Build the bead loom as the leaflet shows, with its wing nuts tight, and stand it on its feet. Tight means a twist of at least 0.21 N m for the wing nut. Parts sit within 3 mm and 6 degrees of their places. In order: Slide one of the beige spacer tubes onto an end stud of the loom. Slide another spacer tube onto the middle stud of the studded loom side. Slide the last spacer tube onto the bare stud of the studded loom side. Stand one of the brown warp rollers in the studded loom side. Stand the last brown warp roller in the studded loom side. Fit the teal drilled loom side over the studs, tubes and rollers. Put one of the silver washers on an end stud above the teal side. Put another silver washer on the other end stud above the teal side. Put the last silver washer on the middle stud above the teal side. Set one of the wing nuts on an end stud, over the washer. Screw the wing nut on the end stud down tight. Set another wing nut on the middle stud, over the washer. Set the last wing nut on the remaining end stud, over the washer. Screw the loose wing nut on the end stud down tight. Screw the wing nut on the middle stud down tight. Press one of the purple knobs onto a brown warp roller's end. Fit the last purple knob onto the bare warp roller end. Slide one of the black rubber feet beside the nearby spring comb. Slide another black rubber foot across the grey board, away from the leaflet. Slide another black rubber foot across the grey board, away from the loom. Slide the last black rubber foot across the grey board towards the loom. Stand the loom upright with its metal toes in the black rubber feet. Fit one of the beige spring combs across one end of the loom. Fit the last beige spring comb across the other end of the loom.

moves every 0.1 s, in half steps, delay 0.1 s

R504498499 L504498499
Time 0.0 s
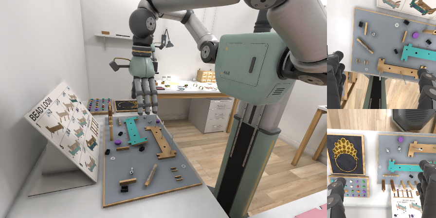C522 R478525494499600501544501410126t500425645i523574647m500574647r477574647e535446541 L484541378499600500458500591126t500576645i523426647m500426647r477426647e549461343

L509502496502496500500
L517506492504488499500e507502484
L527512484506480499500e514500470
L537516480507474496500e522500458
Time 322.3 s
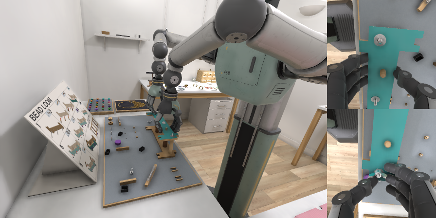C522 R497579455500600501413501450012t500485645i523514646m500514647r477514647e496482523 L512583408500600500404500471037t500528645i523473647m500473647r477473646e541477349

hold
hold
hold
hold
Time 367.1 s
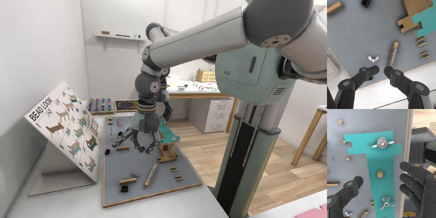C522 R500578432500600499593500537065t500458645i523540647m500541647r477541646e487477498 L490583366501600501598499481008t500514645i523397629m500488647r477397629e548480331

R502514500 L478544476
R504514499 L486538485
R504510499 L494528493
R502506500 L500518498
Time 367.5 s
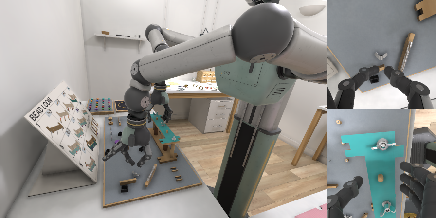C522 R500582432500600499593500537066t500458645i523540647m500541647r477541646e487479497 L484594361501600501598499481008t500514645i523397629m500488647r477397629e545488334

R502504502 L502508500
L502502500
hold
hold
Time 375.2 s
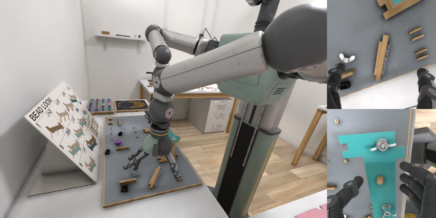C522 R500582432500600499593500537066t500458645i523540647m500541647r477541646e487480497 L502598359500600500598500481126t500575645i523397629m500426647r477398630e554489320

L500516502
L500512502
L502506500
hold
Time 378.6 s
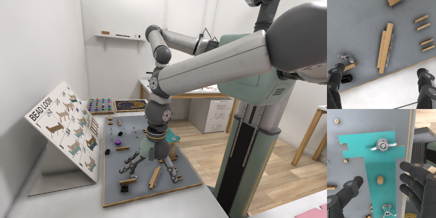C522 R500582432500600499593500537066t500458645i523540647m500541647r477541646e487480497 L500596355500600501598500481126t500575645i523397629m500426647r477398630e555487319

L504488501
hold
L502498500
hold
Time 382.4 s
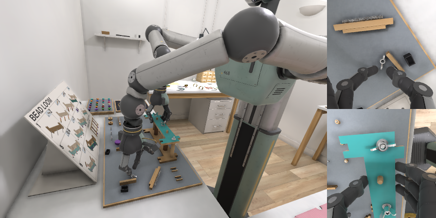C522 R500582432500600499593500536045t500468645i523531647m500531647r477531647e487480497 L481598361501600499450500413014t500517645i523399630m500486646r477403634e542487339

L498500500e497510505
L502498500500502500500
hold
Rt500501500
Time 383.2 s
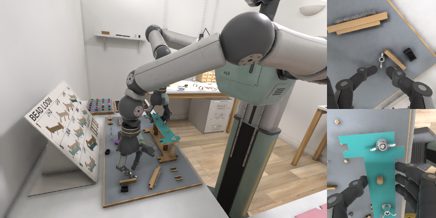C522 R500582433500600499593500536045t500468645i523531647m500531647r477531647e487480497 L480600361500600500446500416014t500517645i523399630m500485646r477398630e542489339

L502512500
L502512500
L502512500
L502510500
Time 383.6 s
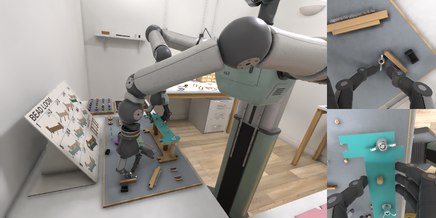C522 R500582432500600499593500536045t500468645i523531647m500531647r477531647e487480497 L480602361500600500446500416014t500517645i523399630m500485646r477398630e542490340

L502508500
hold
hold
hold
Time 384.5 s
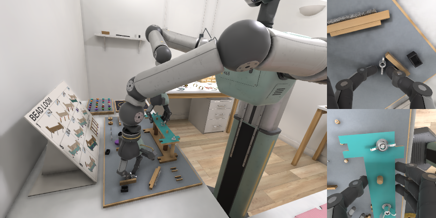C522 R500582432500600499593500536045t500468645i523531647m500531647r477531647e487480497 L480604361500600500445500416014t500517645i523399630m500485646r477398630e542492340

hold
L502500500
hold
L502500500
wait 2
Lt500499500m500501500
Lt500496500m500504500
hold
Lt500496500m500505500
Lt500496500m500505500
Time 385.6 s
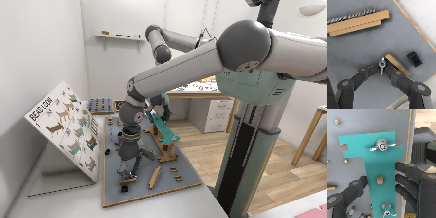C522 R500582432500600499593500536045t500468645i523531647m500531647r477531647e487480497 L480604361500600500446500416008t500514645i523399630m500488646r477398630e542492340

Lt500496500m500505500
Lt500496500m500505500
Lt500496500m500504500
Lt500496500
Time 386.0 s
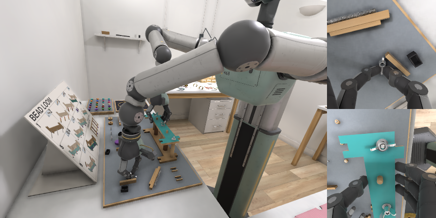C522 R500582432500600499593500536045t500468645i523531647m500531647r477531647e487480497 L480604361500600500446500416000t500510645i523399630m500493647r477398630e542492340

Lt500499500
Lt500495498i500500499m500509496r500501500
Lt500491496i500503503m500516493r500503503
Lt500489495i500506505m500518491r500506505
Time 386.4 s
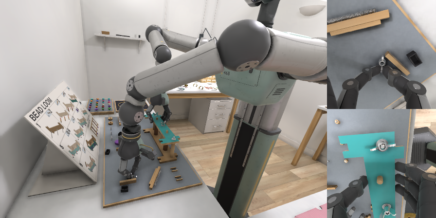C522 R500582433500600499593500536045t500468645i523531647m500531647r477531647e487480497 L480604361500600500446500416000t500510645i523399631m500494647r477399631e542492340

Li500507505r500507505
L504498499i500507505r500507505
L504494499i500507505r500507505
L502484500i500507504r500507504
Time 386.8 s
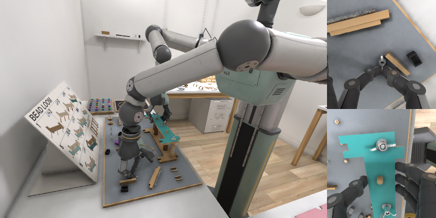C522 R500582433500600499593500536045t500468645i523531647m500531647r477531647e487480497 L480604361500600499445500416000t500508644i523407637m500497646r477407637e542492340

L502478500i500506504r500506504
L502472500i500505503r500505503
L504468501i500505503r500505503
L504466499i500503501r500503501
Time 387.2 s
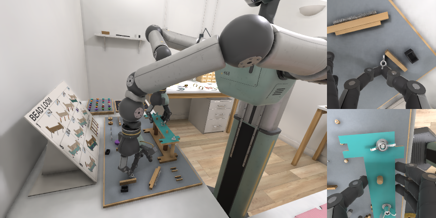C522 R500582432500600499593500536045t500468645i523531647m500531647r477531647e487480497 L480599361500600500445500416000t500507644i523415642m500497646r477415642e543488339

L502470498i500502501r500502501
L502482500i500502501r500502501
Li500503501r500503501
Li500502501r500502501
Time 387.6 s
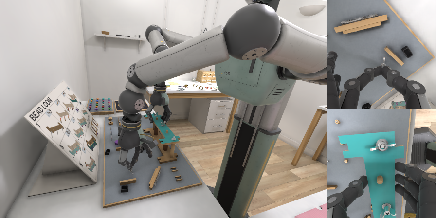C522 R500582432500600499593500536045t500468645i523531647m500531647r477531647e487480497 L480594361500600500445500416000t500507644i523418644m500497646r477418644e543485338

Li500502501r500502501
Li500502501r500503501
Lr500502501
L502500498t500495498i500500499m500511494r500500499
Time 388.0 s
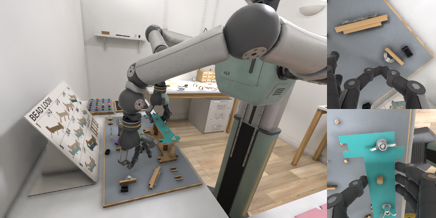C522 R500582432500600499593500536045t500468645i523531647m500531647r477531647e487480497 L480594361500600500446500416000t500507644i523421645m500496646r477422645e543485338

L501500494t500518507i500491495m500486505r500490495
L498498492t500548507i500483490m500448506r500480488
L498498490t500564501i500482489m500432500
L497500488t500553496i500487491m500444495r500487491
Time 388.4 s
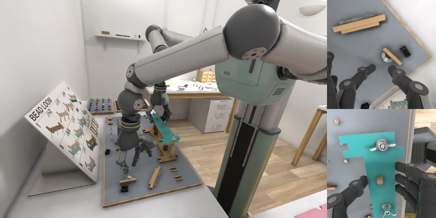C522 R500582432500600499593500536045t500468645i523531647m500531647r477531647e487480497 L479594360500600500446500416068t500542652i523407637m500456654r477406636e543486338

L495500489t500532493i500490492r500492493
L495498489t500516494
L495498487
L495500485
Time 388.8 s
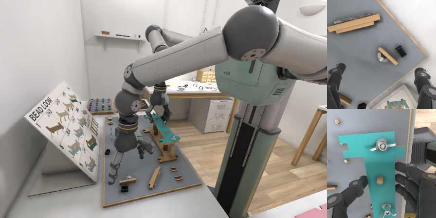C522 R500582432500600499593500536045t500468645i523531647m500531647r477531647e487480497 L478594358501600500446500416126t500573646i523398630m500427647r477401633e543486339

L495500487r500498498
L495500487
L493500485
L493500485r500498498
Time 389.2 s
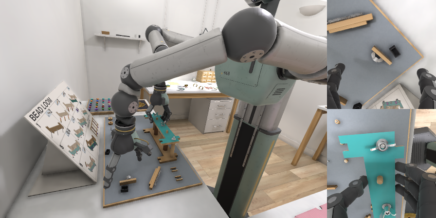C522 R500582432500600499593500536045t500468645i523531647m500531647r477531647e487480497 L476594355500600500446500416126t500575645i523398629m500426647r477403634e542487339

L493500485
L495502485e497520503
L495502485
L497504484
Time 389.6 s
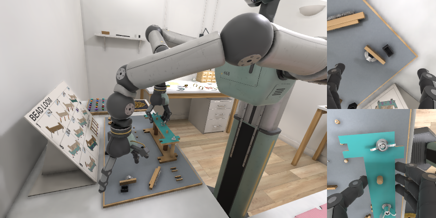C522 R500582433500600499593500536045t500468645i523531647m500531647r477531647e487480497 L474595351501600500446500416126t500576644i523398629m500426647r477404635e542490340

L493502485
L493502485
L495504487
L495506487
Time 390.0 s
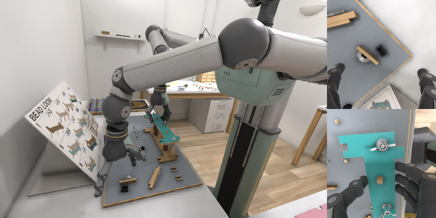C522 R500582432500600499593500536045t500468645i523531647m500531647r477531647e487480497 L472596349500600500445500416126t500576644i523398629m500426647r477404635e541491341

L495504487e492522510
L495504487e494524511
L495506487
L495506489
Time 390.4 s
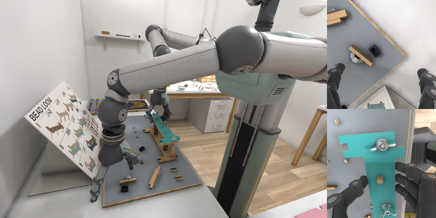C522 R500582432500600499593500536045t500468645i523531647m500531647r477531647e487480497 L470598346501600500446500416126t500576644i523398629m500426647r477404635e540495343

L496502491
L498504490
L500504490
L500504492
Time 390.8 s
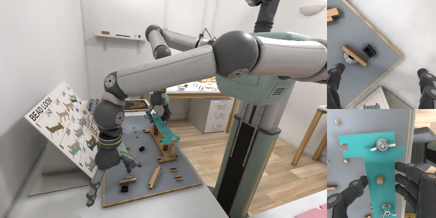C522 R500582432500600499593500536045t500468645i523531647m500531647r477531647e487480497 L469599343500600500446500416126t500576644i523398629m500426647r477404635e540497344

hold
hold
hold
L505502497
L507506494
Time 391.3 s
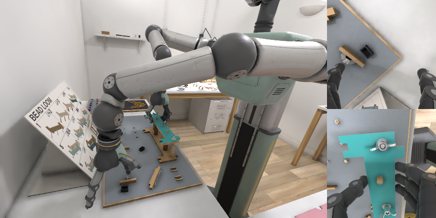C522 R500582432500600499593500536045t500468645i523531647m500531647r477531647e487480497 L469599343500600500445500416126t500576644i523398629m500426647r477404635e540497345

L507508494
L505508497
L504506499
L504504501
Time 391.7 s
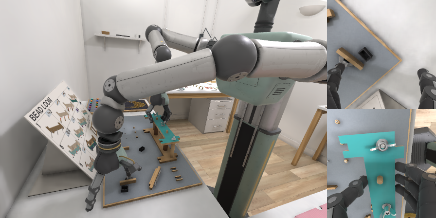C522 R500582432500600499593500536045t500468645i523531647m500531647r477531647e487480497 L469601342500600500446500416126t500576644i523398629m500426646r477404635e540499344

L504502501
hold
hold
L502500502
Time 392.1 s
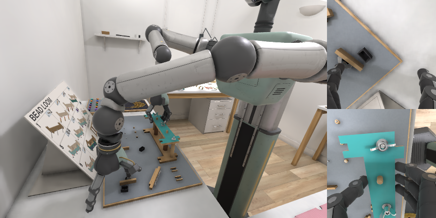C522 R500582432500600499593500536045t500468645i523531647m500531647r477531647e487480497 L469602342500600500446500416126t500576644i523398629m500426646r477404635e540499344

hold
L503500503
L501498504
L501498506
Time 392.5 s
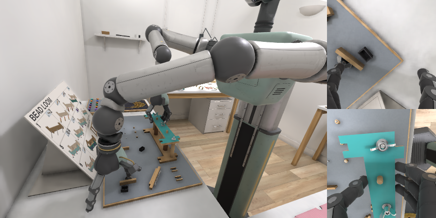C522 R500582432500600499593500536045t500468645i523531647m500531647r477531647e487480497 L469602343501600500445500416126t500576644i523398629m500426646r477404635e539499346

L502498508
L500498508
L499498506
L502500508
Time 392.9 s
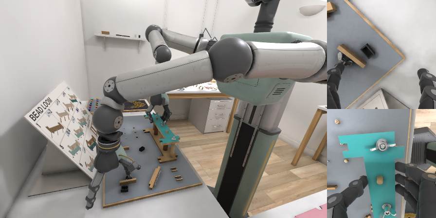C522 R500582432500600499593500536045t500468645i523531647m500531647r477531647e487480497 L468602345500600500446500416126t500576644i523398629m500426646r477404635e539500347

L502500508
L500500508
L501498506
hold
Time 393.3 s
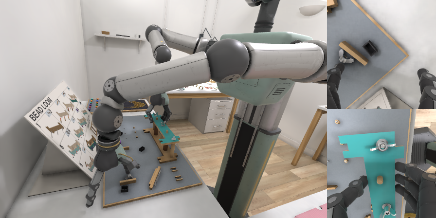C522 R500582432500600499593500536045t500468645i523531647m500531647r477531647e487480497 L467602346501600500445500416126t500576644i523398629m500426646r477404635e538500348

L504498499
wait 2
L504494499
L504490499
L509490494
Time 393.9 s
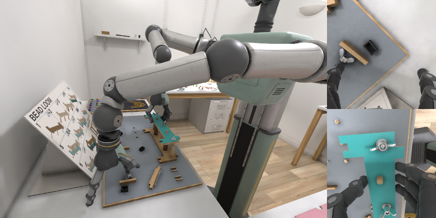C522 R500582432500600499593500536045t500468645i523531647m500531647r477531647e487480497 L467601347500600500445500416126t500576644i523398629m500426646r477404635e538499348

L514494491
L516496488
L512498489
L508498492
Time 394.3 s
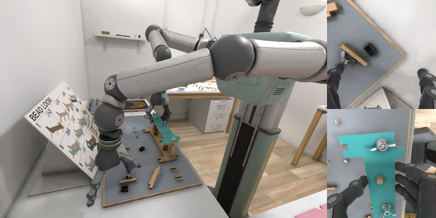C522 R500582432500600499593500536045t500468645i523531647m500531647r477531647e487480497 L469600345500600499446500416126t500576644i523398629m500426646r477404635e540498345

hold
hold
hold
L506502501
L506506501
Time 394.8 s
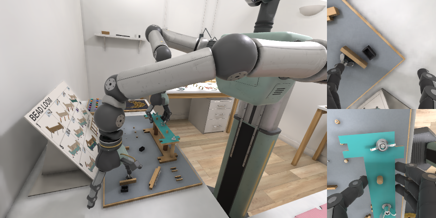C522 R500582432500600499593500536045t500468645i523531647m500531647r477531647e487480497 L469600344500600500446500416126t500576644i523398629m500426646r477404635e540498344

L506508499
L504506499
L503504503
L503502505
